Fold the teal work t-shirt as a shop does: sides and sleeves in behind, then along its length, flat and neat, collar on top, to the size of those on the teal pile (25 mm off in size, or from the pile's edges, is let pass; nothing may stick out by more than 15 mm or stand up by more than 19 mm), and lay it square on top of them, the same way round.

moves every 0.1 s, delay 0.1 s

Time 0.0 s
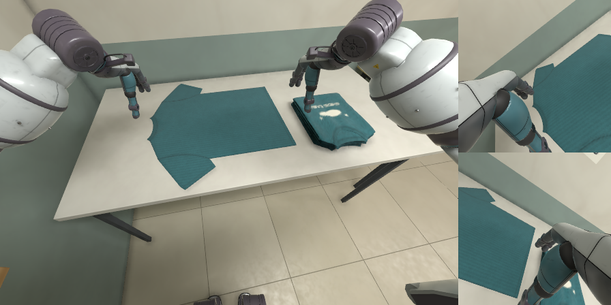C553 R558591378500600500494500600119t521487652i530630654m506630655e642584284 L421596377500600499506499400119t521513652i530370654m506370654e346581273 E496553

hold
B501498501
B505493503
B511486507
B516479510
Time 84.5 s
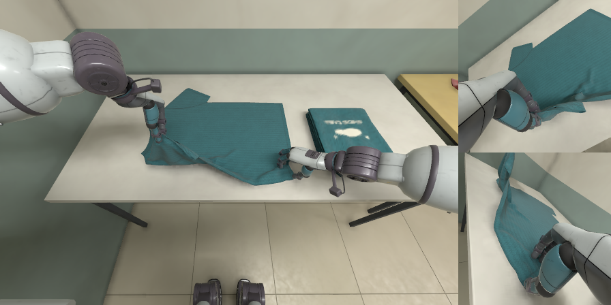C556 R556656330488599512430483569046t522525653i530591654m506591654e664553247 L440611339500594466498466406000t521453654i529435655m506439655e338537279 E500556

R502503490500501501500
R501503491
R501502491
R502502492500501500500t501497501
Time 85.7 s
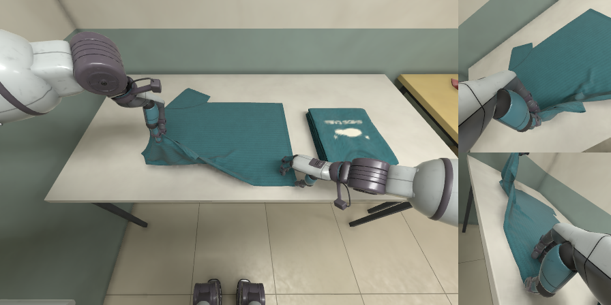C556 R557656323488599512431483571044t521527653i530591654m506591655e665553241 L440611339500594466498466406000t521453654i529435655m506439655e338537279 E500556

hold
hold
Rt501495500
hold
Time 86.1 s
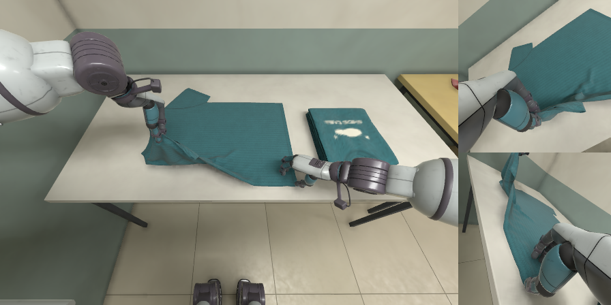C556 R557656323488599512431483571045t521525653i530591654m506591655e665553241 L440611339500594466498466406000t521453654i529435655m506439655e338537279 E500556

hold
hold
hold
hold
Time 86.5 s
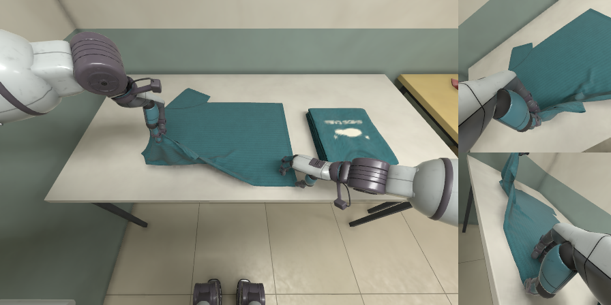C556 R557656323488599512431483571046t521524653i530591654m506591655e665553241 L440611339500594466498466406000t521453654i529435655m506439655e338537279 E500556

hold
hold
R499503500499499499500t501495501i500502500m500501500
R498503501498498497500t501494501m500502500
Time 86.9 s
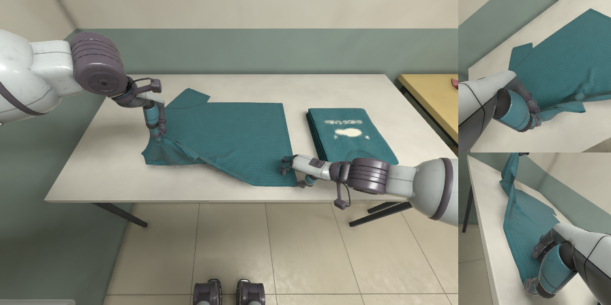C556 R556656323489599511431484570047t521524653i530591654m506592655e665553242 L440611339500594466498466406000t521453654i529435655m506439655e338537279 E500556

R498504501497498497500i500502500e497497513
R499504501497498497500
R499504501497498497500
R499504500497498497500
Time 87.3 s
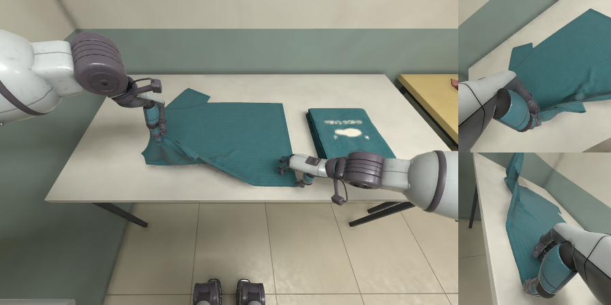C556 R556656323493600507428491568051t521522653i530593655m506593655e664552247 L440611339500594466498466406000t521453654i529435655m506439655e338537279 E500556

R500504499497498498500
R500504499498498498500
R500504500498498498500
R500504500498498498500t501497500
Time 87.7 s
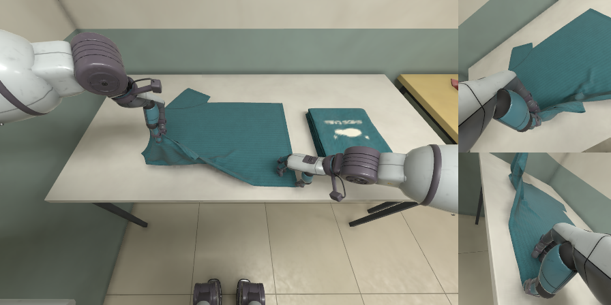C556 R555657323497600503425496566051t521521654i530593655m506593655e663551250 L440611339500594466498466406000t521453654i529435655m506439655e338537279 E500556

hold
Rt501498500
Rt500498500
Rt500499500
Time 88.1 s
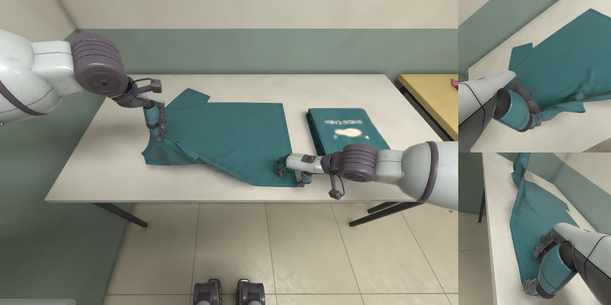C556 R555657323499600502424498565051t522521653i530593654m506593655e663551251 L440611339500594466498466406000t521453654i529435655m506439655e338537279 E500556

hold
hold
hold
R500503500m500499500
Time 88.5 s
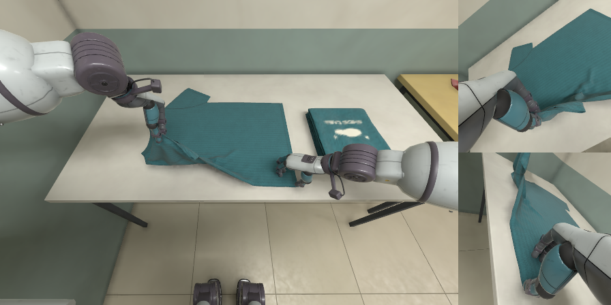C556 R555657323499600502424498565051t522522653i530593655m506593655e663551251 L440611339500594466498466406000t521453654i529435655m506439655e338537279 E500556

R499503501t500504500i500496500m500496500
R498503502i500495500
R498503502t500505500m500495500
Rt500505500i500496500m500496500
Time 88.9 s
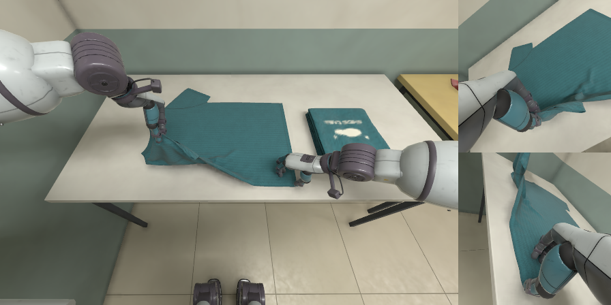C556 R554657324499600502424498565045t521523653i530589654m506589654e662551253 L440611339500594466498466406000t521453654i529435655m506439655e338537279 E500556

R499503501i500496500m500496500
R498503502t500505500i500496500m500497500
R498503502t500505500i500495500m500496500
R498503502
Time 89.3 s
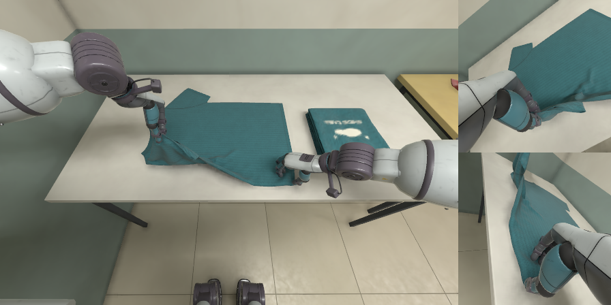C556 R554657324499600502424498565037t521527653i530584655m506584654e662552254 L440611339500594466498466406000t521453654i529435655m506439655e338537279 E500556

Rt501505500i500496500m500496500
R499503502t501505500i500497500m500497500
R499503502t501505500i500496500m500496500
R499503502t501505500m500496500
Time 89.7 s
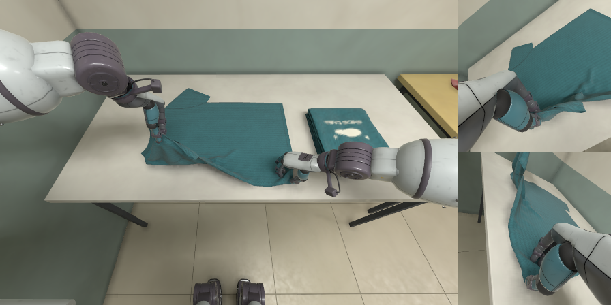C556 R553657325498600502424498565028t521531653i530580655m506580654e662552255 L440611339500594466498466406000t521453654i529435655m506439655e338537279 E500556

R499503502t500505500i500496500m500496500
R499503502t500505500i500496500m500497500
R499503502t500505500i500496500m500496500
R499503502t501505500i500496500
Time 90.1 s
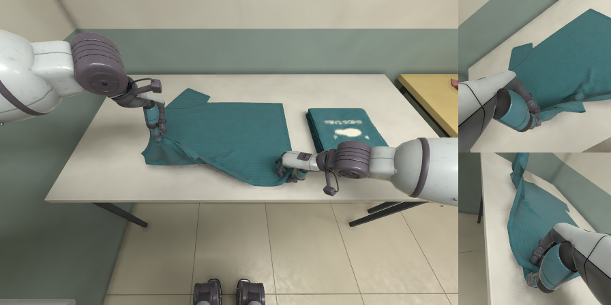C556 R552657326498600502424498565018t521537653i530575655m506575654e661552255 L440611339500594466498466406000t521453654i529435655m506439655e338537279 E500556

R499503502t501505500i500496500m500496500
R499503502t501505500i500496500m500497500
R498503502t500505500i500496500m500496500
Rt500505500i500495500m500495500
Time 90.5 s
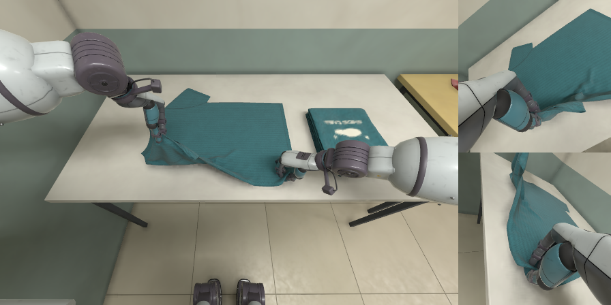C556 R551657326498600502424497565008t521542653i530570655m506571654e661552257 L440611339500594466498466406000t521453654i529435655m506439655e338537279 E500556

R499503501t500505500i500495500m500495500
R500503501t500505500i500494500m500495500
Rt501506500i500494500m500495500
Rt501502499i500494499m500494499
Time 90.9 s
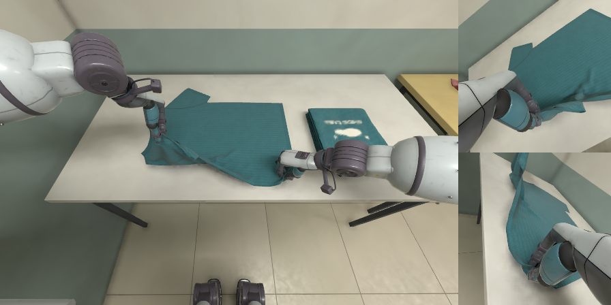C556 R551657327498600502424497565002t521544654i530566656m506566655e661553257 L440611339500594466498466406000t521453654i529435655m506439655e338537279 E500556

Rt501508498i500494498m500497499
R501504500t502519494i499487495m501494497
Rt503529490i499483493m501491495
Rt504533488i499481492m501490495
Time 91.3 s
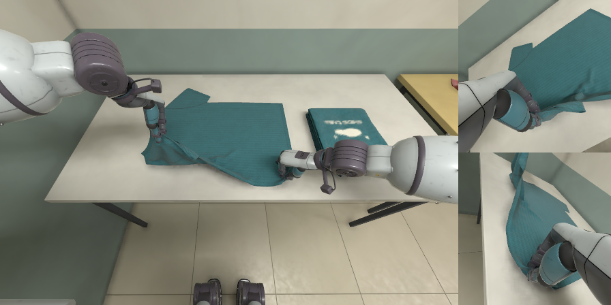C556 R551657327498600502424497565000t521543655i530562655m506565655e661553257 L440611339500594466498466406000t521453654i529435655m506439655e338537279 E500556

hold
hold
hold
hold
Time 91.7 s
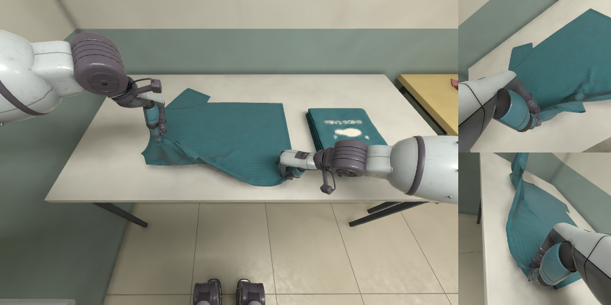C556 R550657327498600502424497565000t519543654i525562654m506565655e661553257 L440611339500594466498466406000t521453654i529435655m506439655e338537279 E500556

hold
hold
hold
hold
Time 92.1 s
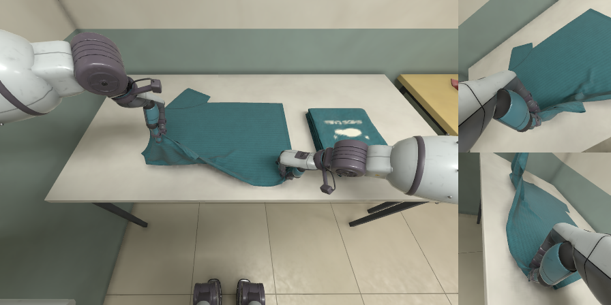C556 R550657327498600502424497565000t519543654i526562654m506565655e661553257 L440611339500594466498466406000t521453654i529435655m506439655e338537279 E500556

hold
hold
hold
hold
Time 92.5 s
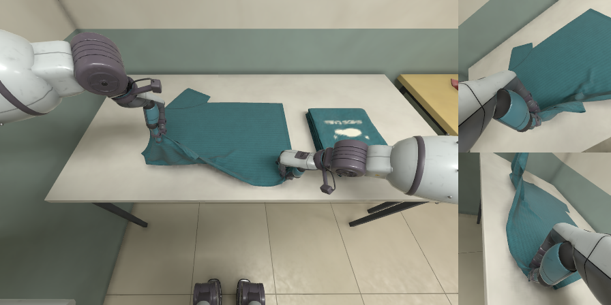C556 R551657327498600502424497565000t519543654i526562654m506565655e661553257 L440611339500594466498466406000t521453654i529435655m506439655e338537279 E500556

hold
R502502501
R502500502499501500500
R501497503499503500500
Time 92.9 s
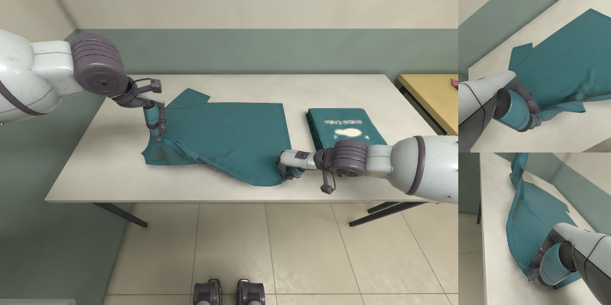C556 R551657327498600501425498566000t519543654i526562654m506565655e661552257 L440611339500594466498466406000t521453654i529435655m506439655e338537279 E500556

R500495503500504500500
R500493503500504499500
R500492503500504499500
R500491504500503500500
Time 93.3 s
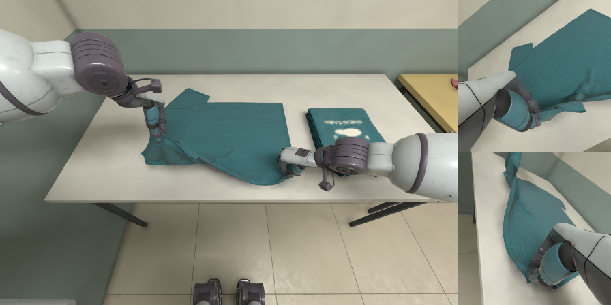C556 R551654328499600501429499570000t519543654i526562654m506565655e661552257 L440611339500594466498466406000t521453654i529435655m506439655e338537279 E500556

R500492503499503500500
R500493503499504499500
R499493503500504499500
R500494503
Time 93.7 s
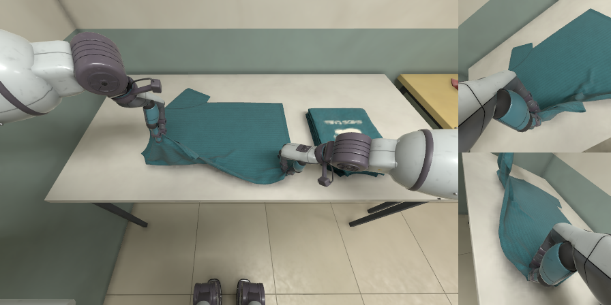C556 R551651330500600500433500574000t519543654i526562654m506565655e661552257 L440611339500594466498466406000t521453654i529435655m506439655e338537279 E500556

R500496502500502500500
R500498501
hold
hold
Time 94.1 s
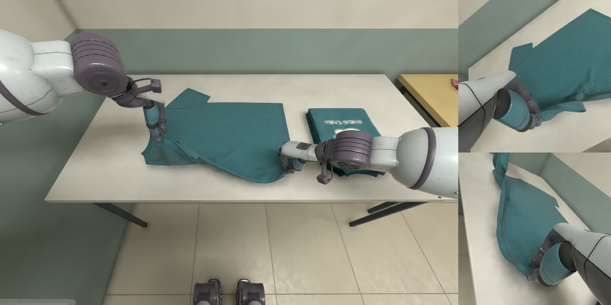C556 R551649330500600500434500575000t519543654i526562654m506565655e661552257 L440611339500594466498466406000t521453654i529435655m506439655e338537279 E500556

hold
R500499501500502499500
R500497503499504499500 L500499501
R500495504499505499500 L500498502499500500500
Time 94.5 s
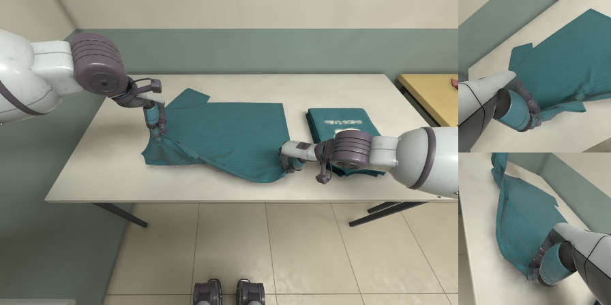C556 R551649331501600500436501577000t519543654i526562654m506565655e661552257 L440611340500594466498466406000t521453654i529435655m506439655e338537279 E500556

R501495504499506499500 L500498503499501500500
R500494505498507499500 L500498503499501500500
R500494505498507498500e497497509 L500498503499501500500
R501494506498508498500 L500499505499501500500
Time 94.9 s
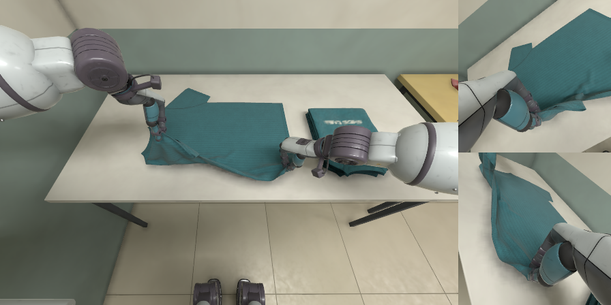C556 R551646333502600497444504583000t519543654i526562654m506565655e660551260 L440610341499593464497464407000t521453654i529435655m506439655e338537280 E500556

R501494506498509498500 L500499506498502500500
R500493507498510498500 L500499507498502500500
R500494508497510498500 L500499508498502500500
R501495508497511498500 L500500509498502500500
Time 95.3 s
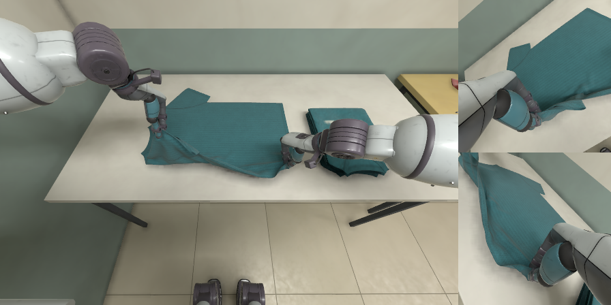C556 R551643335504600492457508590000t519543654i526562654m506565655e658551263 L440609344498592462494462408000t521453654i529435655m506439655e340537282 E500556

R501495508497512498500 L500500510498502500500
R500497508497512499500 L500500510497503501500
R501498510497513499500 L500500512497503501500
R501500510496513499500 L501502514497503500500e506497510
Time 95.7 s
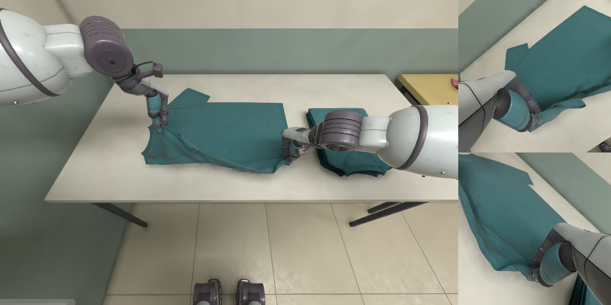C556 R552642339503599487475513596000t518543654i526562654m506565655e656552268 L440609348496591458491458410000t521453654i529435655m506439655e342536286 E500556

R501501510496513500500e492499515 L501503516497504500500e508497512
R501501511496514500500 L500505520497505501500e512499516
R501500511496515499500 L500508523496505501500
R501502511495516499500 L500511525496505501500
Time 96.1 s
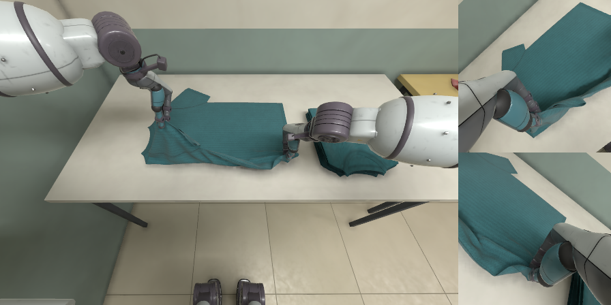C556 R552642344499598480496520598000t518543654i526562654m506565655e653552275 L440612357492588453485453413000t521453654i529435655m506439655e347536293 E500556

R501503511495516500500 L501513526496506501500
R501502512496515500500 L501514527496506501500
R501502511496515500500 L501514526496506501500
R502502510496515500500t506533488 L501515524496506501500e518503520
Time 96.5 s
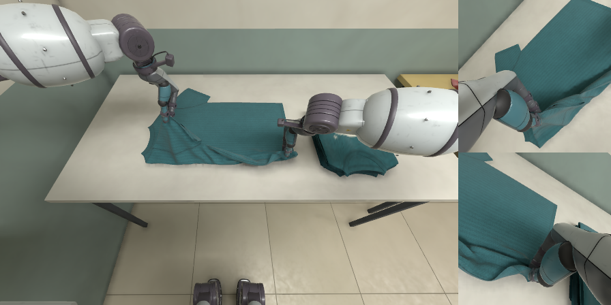C556 R553643348493596474519527594000t518543654i526562654m506565655e649553281 L441617368486584448478446419000t521453654i529435655m506439655e355539302 E500556

R501501509496514500500 L501515522497506501500
R501502508497513500500 L500514520497506501500
R500503506497513500500 L500515517497506501500
R500504505497512500500 L501516515497505501500
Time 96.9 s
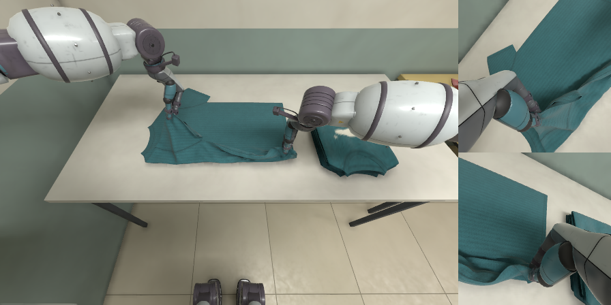C556 R553644351487595471538532587000t518543654i526562654m506565655e646554285 L441624376480581445472441424000t521453654i529435655m506439655e362541309 E500556

R501504506497511500500 L501516514497505501500t503470488
R502505506497511500500 L500517514497505502500
R501505504498511501500e496500506 L501517513497505502500
R501506504498510501500 L501518512497505502500e517506513
